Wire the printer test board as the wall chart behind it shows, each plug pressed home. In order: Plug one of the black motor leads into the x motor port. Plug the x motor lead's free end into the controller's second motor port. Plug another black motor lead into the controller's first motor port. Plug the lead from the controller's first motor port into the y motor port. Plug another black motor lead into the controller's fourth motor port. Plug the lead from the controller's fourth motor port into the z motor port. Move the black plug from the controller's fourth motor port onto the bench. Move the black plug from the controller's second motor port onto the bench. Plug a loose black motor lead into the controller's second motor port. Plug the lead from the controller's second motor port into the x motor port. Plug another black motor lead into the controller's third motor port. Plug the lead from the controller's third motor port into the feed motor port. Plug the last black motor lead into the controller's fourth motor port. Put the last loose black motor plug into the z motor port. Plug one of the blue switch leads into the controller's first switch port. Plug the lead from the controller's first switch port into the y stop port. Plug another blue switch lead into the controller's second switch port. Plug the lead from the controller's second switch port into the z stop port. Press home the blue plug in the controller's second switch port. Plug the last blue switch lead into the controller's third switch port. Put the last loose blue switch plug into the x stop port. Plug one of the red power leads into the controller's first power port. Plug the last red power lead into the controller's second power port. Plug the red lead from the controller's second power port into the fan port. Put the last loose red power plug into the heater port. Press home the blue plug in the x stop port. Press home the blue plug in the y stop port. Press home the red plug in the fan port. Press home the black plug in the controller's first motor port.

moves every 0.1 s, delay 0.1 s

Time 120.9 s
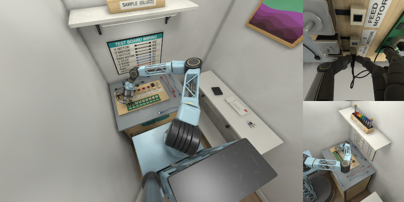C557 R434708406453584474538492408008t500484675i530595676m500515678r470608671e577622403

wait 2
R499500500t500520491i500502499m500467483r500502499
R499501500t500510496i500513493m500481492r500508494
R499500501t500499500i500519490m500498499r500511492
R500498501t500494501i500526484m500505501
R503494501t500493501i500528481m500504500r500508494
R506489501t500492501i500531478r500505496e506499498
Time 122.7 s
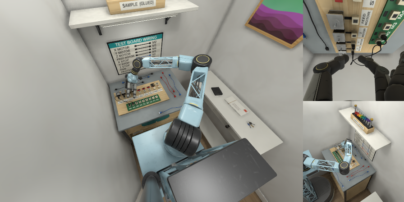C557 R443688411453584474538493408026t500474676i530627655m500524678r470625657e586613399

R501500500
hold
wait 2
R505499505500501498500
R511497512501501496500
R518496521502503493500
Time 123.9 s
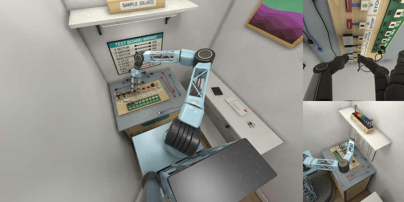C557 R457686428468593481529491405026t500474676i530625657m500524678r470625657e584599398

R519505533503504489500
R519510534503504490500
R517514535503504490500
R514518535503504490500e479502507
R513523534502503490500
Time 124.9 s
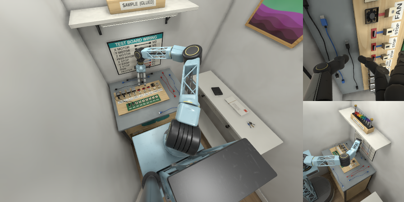C557 R473702459496599490515490402026t500474676i530625657m500524678r470625657e568600403

R504523505
R502516503
R502509501501500500500
R501504500
hold
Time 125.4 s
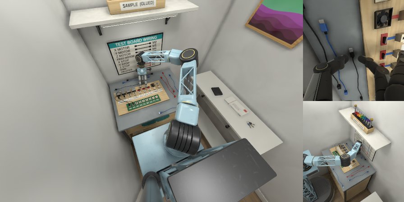C557 R475713462498600491514491401026t500474676i530625657m500524678r470625657e566606405

hold
R500503501501501499500e499502500
R501506502502501497500
R501508502
R501507501501500499500
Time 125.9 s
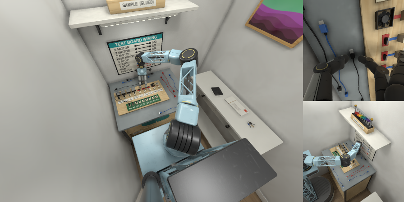C557 R476714462499600492513492401026t500474676i530625657m500524678r470625657e565606405

R501507500
R500505500
hold
hold
Rt500501500m500498500
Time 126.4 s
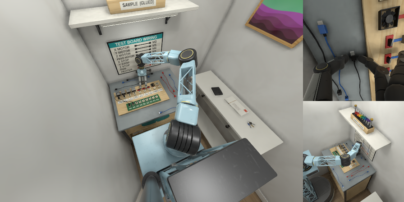C557 R476717463500600493513493401026t500474676i530625657m500524678r470625657e564607405

Rt500505500m500495500
hold
Rt500505500m500495500
Rt500505500m500495500
Rt500505500m500495500
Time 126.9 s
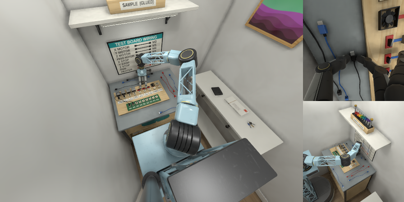C557 R476717463500600493513493401015t500479676i530625657m500518678r470625657e564607405

Rt500500501m500499500
Rt500505498i500497502m500490496r500498501
Rt500512495i500493506m500481491r500495505
Rt500517492i500493506m500474487r500493506
Ri500492506m500476489r500492506
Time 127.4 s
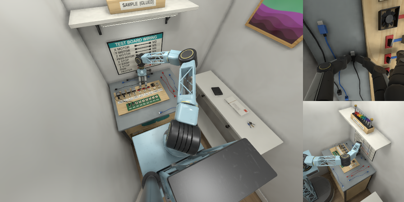C557 R476717463500600493513493401010t500482676i530620661m500515677r470622660e564607405

Rt500516493i500492506m500476489r500492506
R500499500i500492506r500492506
R498492499500502501500i500492505r500492505
R496483499499503501500i500492505r500492505e504494498
R497470499499505502500i500492505r500492505
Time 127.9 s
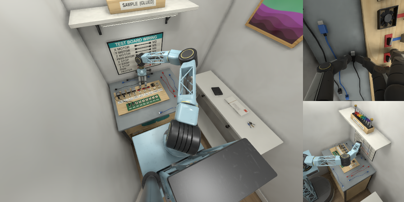C557 R475714463499600493510493401009t500482675i530607670m500515677r470607670e565606405

R500463499498507503500i500492505r500492505
R508458501498507504500r500493504e518481492
R517458502499507504500
R524460502499507504500
R526461500499506504500e530482486
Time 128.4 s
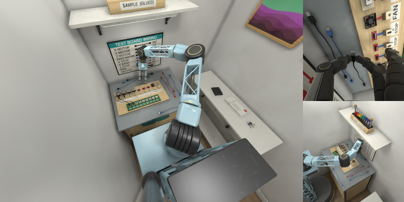C557 R479696463493599492500492400009t500482675i530599675m500515677r470599675e572598402

R524462500498506505500r500498501
R522462502498506507500
R520461503497504510500e532495485
R520460503497503513500
R520460502497502515500
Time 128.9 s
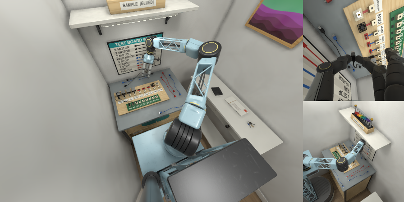C557 R490675464479597490492488401009t500482675i530599675m500515677r470597676e587590394

R518459501497502516500e536507483
R515461497497502516500
R513465493498502515500
R512466486498500513500e531510482
R512465479498499512500
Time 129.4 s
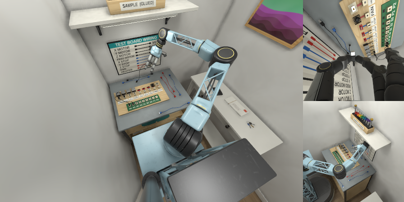C557 R499654461453587488492482402009t500482675i530599675m500515677r470597676e608593383

R513464473498498511500
R514465468498498511500
R515469465498498511500
R516476465498498511500e533515473
R516485465498497509500
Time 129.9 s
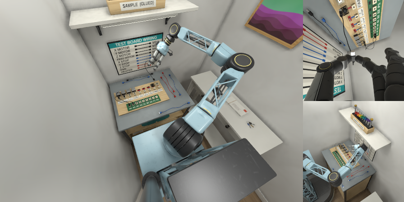C557 R505638447439578485498479402009t500482675i530599675m500515677r470597676e622594372

R515494464498496506500
R513499462498494503500
R512500460499494501500e518508480
R512500459499494500500
R512499458499494500500
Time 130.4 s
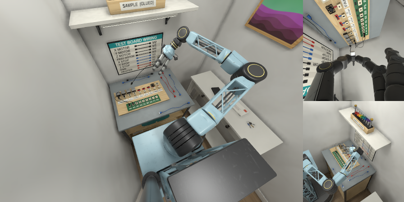C557 R513635425435573479507478403009t500482675i530599675m500515677r470597676e637599357

R511499457499493500500
R510501456499493500500
R511501455499494500500
R511500455499494500500
R509499457499494500500
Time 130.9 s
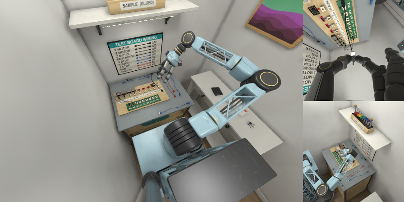C557 R519634405437573473516478404009t500482675i530599675m500515677r470597676e644600346

R506499462499495500500e511506481
R505500471499496500500
R504501481499497500500
R502501491
hold
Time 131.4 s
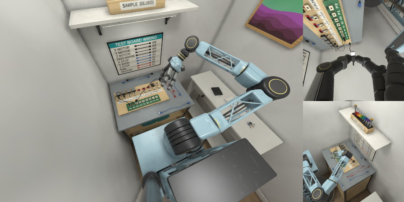C557 R522634389439573469522478405009t500482675i530599675m500515677r470597676e650602336

hold
hold
hold
hold
hold
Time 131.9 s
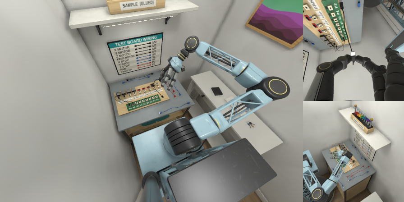C557 R522634389439573468522477405009t500482675i530599675m500515677r470597676e650602336

hold
hold
hold
hold
hold
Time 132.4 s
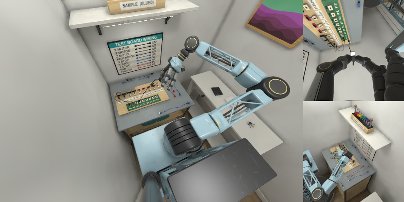C557 R522634389439573468522477405009t500482675i530599675m500515677r470597676e650602336

hold
hold
hold
hold
hold
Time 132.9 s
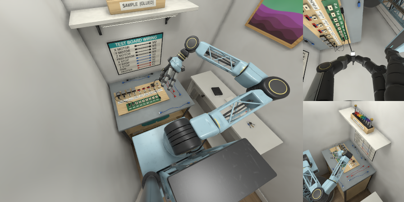C557 R522634389439573468522477405009t500482675i530599675m500515677r470597676e650602336

hold
hold
hold
Rt500517493m500477490
hold
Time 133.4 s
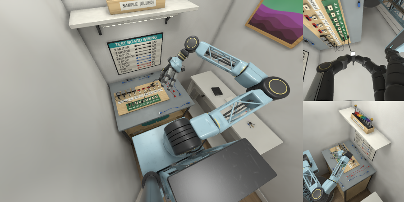C557 R522634389439573468522477405009t500482675i530599675m500515677r470597676e650602336

hold
hold
hold
hold
hold
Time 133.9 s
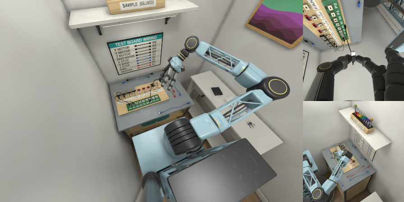C557 R522634389439573468522477405009t500484675i530599675m500516678r470597676e650602336

Rt500515493m500475488
hold
hold
hold
hold
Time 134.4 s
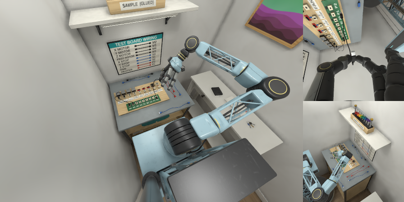C557 R522634389439573468522477405008t500484675i530599675m500516678r470597676e650602336

hold
hold
hold
hold
hold
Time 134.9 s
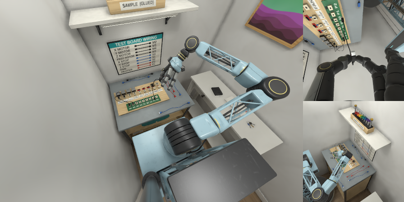C557 R522634389439573468522477405008t500484675i530599675m500516678r470597676e650602336

hold
hold
hold
hold
hold
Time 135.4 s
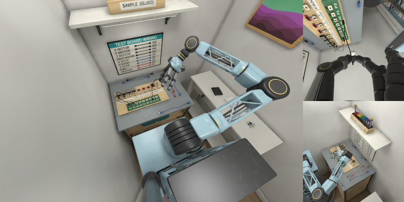C557 R522634389439573468522477405008t500484675i530599675m500516678r470597676e650602336

hold
hold
hold
hold
hold
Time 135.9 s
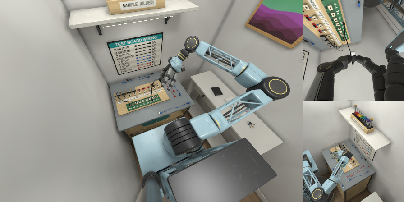C557 R522634389439573468522477405008t500484675i530599675m500516678r470597676e650602336

hold
Rt500514494m500474488
hold
hold
hold
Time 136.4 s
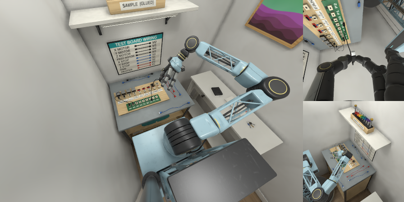C557 R522634389439573468522477405008t500484675i530599675m500516678r470597676e650602336

hold
hold
hold
hold
hold
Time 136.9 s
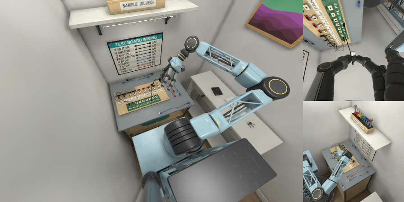C557 R522634389439573468522477405008t500484675i530599675m500516678r470597676e650602336

hold
hold
hold
hold
R503506496502499498500
R506514492503498497500
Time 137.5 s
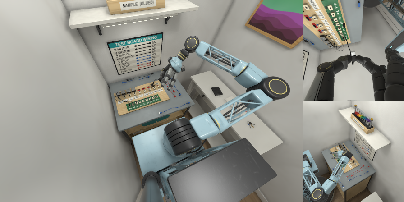C557 R522634389439573468522477405008t500484675i530599675m500516678r470597676e650602336

R509524485505497495500
R512531481507496493500
R513533481508496492500
R512531483508496492500
R510531488508496492500t500513494m500473487
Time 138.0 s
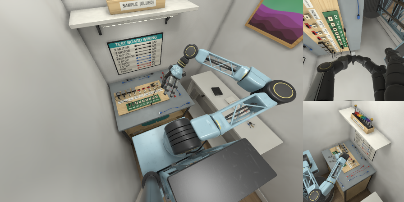C557 R527647382448581473526484405008t500484675i530599675m500516678r470597676e653602330

R509531492507496491500
R511530497506498490500
R513528501505499488500e497487502
R518527504505500488500
R522528509505500488500
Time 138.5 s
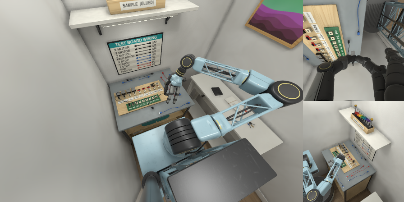C557 R533663379463591480529491405008t500484675i530599675m500515678r470597676e654598326

R527528511505500488500
R529527513505500488500
R529527514505501488500t500512495m500484492e497491502
R529528515504501488500
R527529514504500489500t500497503i500526482m500505504r500528481
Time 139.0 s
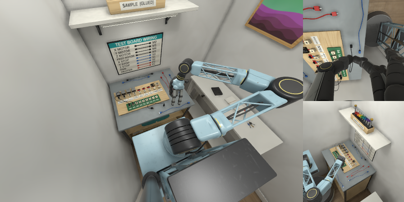C557 R547678385482598488527493404000t500488673i530599675m500505674r470597676e652593326

R525530511504500490500t500499503m500503504e498499504
R523529509t500500502m500501503
R522529509502500497500t500503501m500498501
R523529509t500505500e506516495
R522531508t500507497i500499500m500490495r500499501
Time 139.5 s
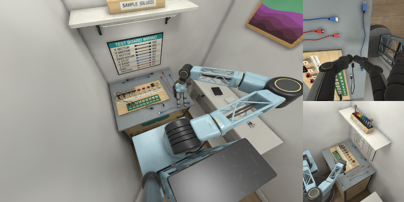C557 R560693391494600493526494404000t500487676i530624658m500509678r470624658e652595327

R522532509t500513494i500495504m500479490r500495504e506520495
R520533509t500517491i500493506m500473485r500491508
R518530508i500492506m500474486e504519497
R515525506t500516492i500492506r500492506
R511519504i500492506r500492506
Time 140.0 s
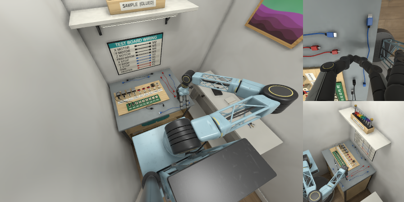C557 R571710396494600493527495404000t500490675i530617663m500507678r470617664e655605325

R507513502i500492505r500492505
R503507501i500492505r500493504
Ri500492505r500495503e501504499
Ri500492505r500494504
Rr500494503
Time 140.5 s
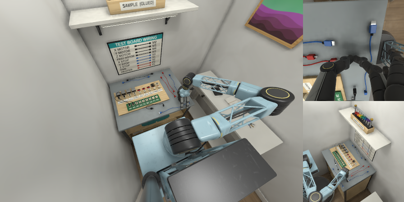C557 R575716397495600493526495404000t500490675i530604672m500507678r470605671e656609324

Ri500497501r500497502
Ri500499500r500499500
R499499499m500475487r500498501
R494496498499500502500t500508495i500507496m500484491r500504497
R488491497499500504500t500494499i500516490m500503498r500515491
R479486493499499507500t500484500i500522485m500517500r500520486e502504495
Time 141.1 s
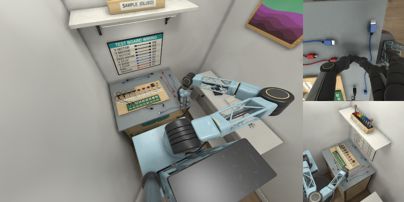C557 R573715396493599493526495404000t500489675i530603673m500507677r470603673e656609324

R471483489498499510500t500484501i500517488m500518501r500518486
R466484487498499512500i500511491m500514502e503513494
R465486488498498512500r500510491
R465489488498498513500e503519496
R464492487498498513500r500505496e503524496
